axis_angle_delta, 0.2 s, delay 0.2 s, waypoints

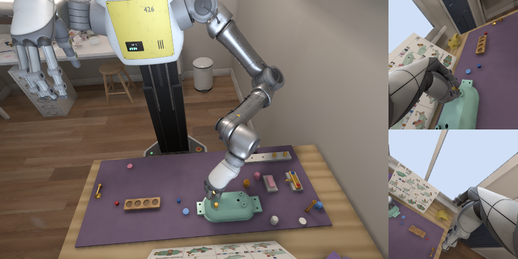R 555 -90 568, 0 0 -100, 100 0 0, 104, tips 9 -10 133, 25 112 135, 7 113 135, -11 113 131. L 614 219 107, 5 -5 -100, -64 76 -7, 5, tips 16 -37 134, 26 -57 135, 6 -59 135, -11 -47 60. Base. Camera 947 163 780, -69 1 -72, 6 100 -5

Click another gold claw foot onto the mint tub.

right position: 0.0 0.0 0.0; rotation: 0.47 -0.88 -0.04 0.1
left position: -0.5 0.2 -0.1; gripper: 0.0; thumb: -0.3 -0.9 -0.3; index: -0.1 0.2 -0.1; middle: 0.0 0.8 -0.4; ring: 0.0 0.1 0.1
base: 0.0 0.0 0.0
